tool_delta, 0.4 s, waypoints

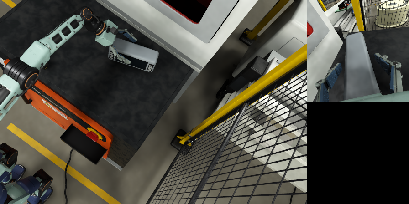R 119 1143 686, 79 60 -14, -20 4 -98, 112. Camera 2194, 18 92 35, 98 -20 0

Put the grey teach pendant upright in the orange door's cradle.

R500500500500500500460
